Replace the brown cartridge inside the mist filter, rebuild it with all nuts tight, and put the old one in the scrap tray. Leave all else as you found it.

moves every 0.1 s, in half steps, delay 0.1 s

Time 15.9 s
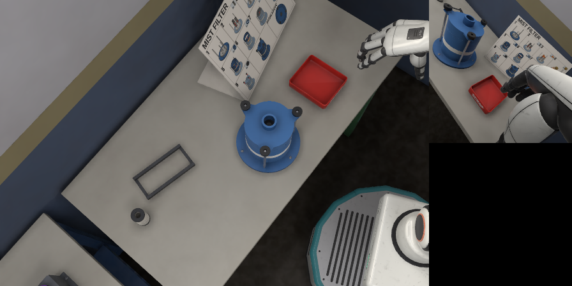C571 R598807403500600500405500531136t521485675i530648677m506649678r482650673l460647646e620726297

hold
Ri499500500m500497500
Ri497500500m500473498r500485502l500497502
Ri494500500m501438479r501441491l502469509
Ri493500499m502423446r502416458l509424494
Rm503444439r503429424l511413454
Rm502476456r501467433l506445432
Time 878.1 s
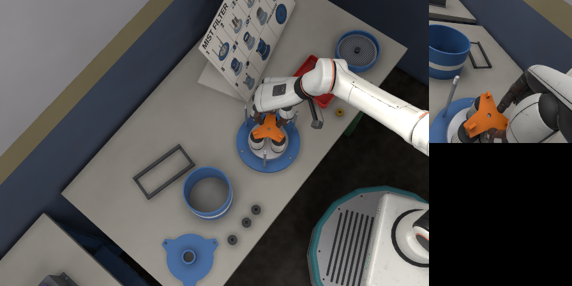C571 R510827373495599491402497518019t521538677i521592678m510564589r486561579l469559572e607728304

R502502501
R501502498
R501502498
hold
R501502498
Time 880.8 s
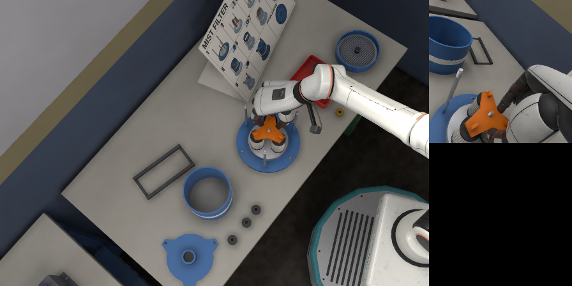C571 R510831373496600495402497518019t521537677i521592678m510564589r486561579l469559572e606728303

R502506499501500498500t501517496i502484496
R501498498t502521495i504480494r499500500
R501498498500500500500
hold
hold
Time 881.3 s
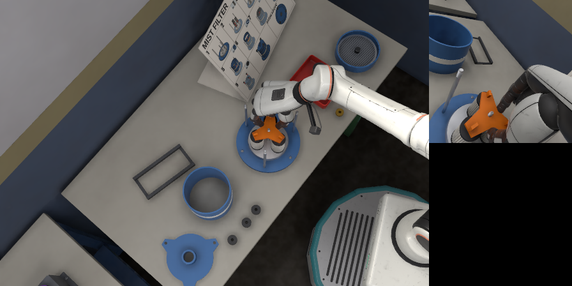C571 R510831373497600495402498518018t521538676i522592678m510564589r485561579l469559572e607728303

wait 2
Rt503525493i503475492
R501502498t503528492i503472491
Rt503529491i504471490
R502502501
R502504501
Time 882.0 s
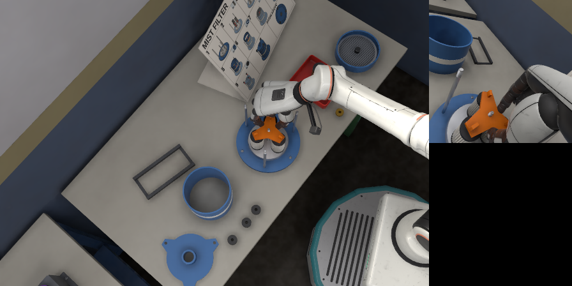C571 R510831373496600495402497518018t521538676i521591678m510564589r485561579l469559572e606728303

hold
R502504499502500499500
hold
hold
R500498500
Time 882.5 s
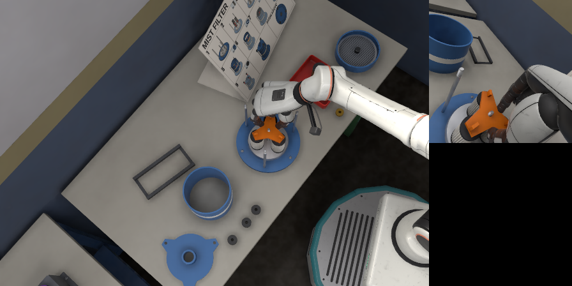C571 R510831373497600496402497518018t521539676i522592678m510564589r485561579l469559572e607728303

hold
hold
hold
Rt504526492i504474491
R502500499t501512497i501488497
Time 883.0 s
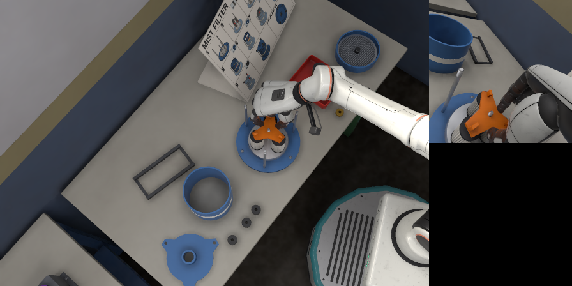C571 R510831373497600496402498518018t521539676i522592678m510564589r485561579l469559572e607728303

Rt500499500i500501500l500500501
Rl500500501
Rt500499500i501501500l501500500
Rt500498500i501501500l501500500
Rt500497500i500503500
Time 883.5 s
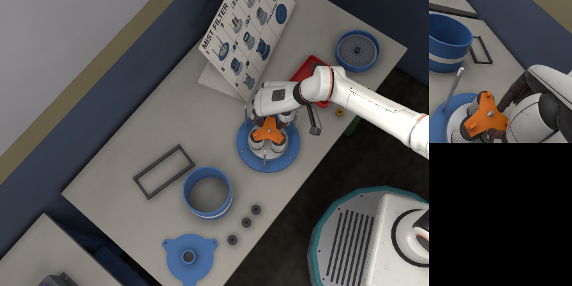C571 R510831373497600496402498518022t521536676i522594678m510564589r485561579l468559572e607728303

Rt500490500i500511500m500498507r501497504l501497504
Rt500492500i499511500m499499508r501495506l500499503
Rt500495500i499507500m499499508r500499507l501498508
Rm499500509r500499505l501499505
Rm500500508
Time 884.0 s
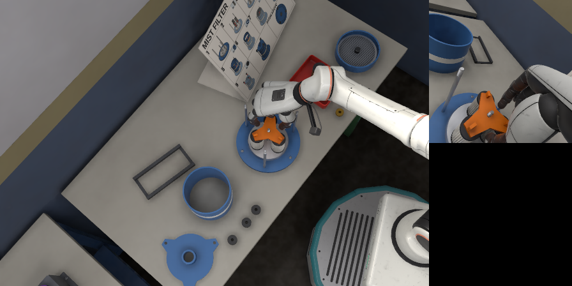C571 R510831373497600496402498518035t521528676i521605678m509562597r486558586l469557578e607728303

Rm500500503r500500503l500500502
Rm500500503r500500503l500500502
Rr500500503l500500502
Rr500500503l501500502
Rr500500503l501500502
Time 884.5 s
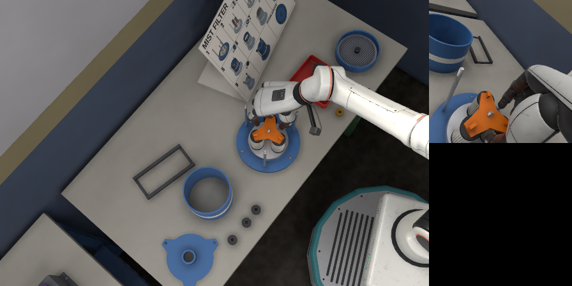C571 R510831373497600496402498518035t521528676i521606678m509562605r486557591l469556582e607728303

hold
R500498500l500499501
R500496500
R500492500
R502490499
R502488499
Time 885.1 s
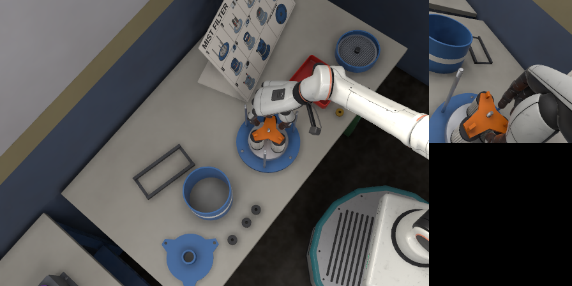C571 R510830373497600496402498518035t521528676i521606678m509562605r486557594l469555584e607727303

R502488499
R501486498
R501486498
R501486498
R502488501
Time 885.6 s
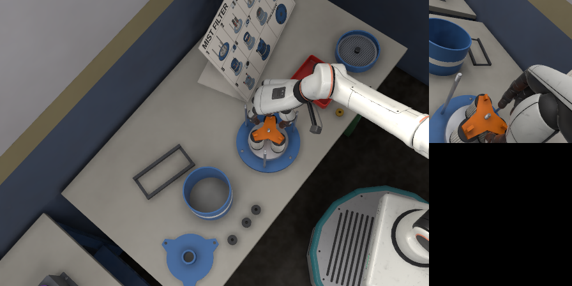C571 R510827373497600496402498518035t521528676i521606678m509562605r486557594l469555584e608727302

R502488501
R502488501
R500490500
hold
hold
